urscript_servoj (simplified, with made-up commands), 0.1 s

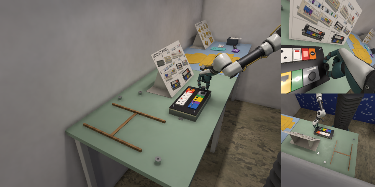R joints -34 60 90 15 -55 102, 248 -642 69, 0 0 -100, 25 -97 0, 9, tips 1 29 125, 30 62 126, 7 45 70, -10 41 63, -21 40 57. Torso joints 454. Base. Camera 667 354 599, -2 -87 -48, -100 5 -4
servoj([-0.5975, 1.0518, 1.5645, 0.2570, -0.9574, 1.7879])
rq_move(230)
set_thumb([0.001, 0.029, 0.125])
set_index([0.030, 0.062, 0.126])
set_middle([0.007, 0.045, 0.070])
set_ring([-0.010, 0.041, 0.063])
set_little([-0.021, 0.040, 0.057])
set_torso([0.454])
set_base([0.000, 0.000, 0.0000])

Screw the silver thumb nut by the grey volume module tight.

rq_move(255)
set_thumb([0.005, 0.040, 0.124])
set_index([0.027, 0.052, 0.124])
set_middle([0.007, 0.045, 0.069])
set_ring([-0.010, 0.041, 0.062])
set_base([0.000, 0.000, 0.0001])
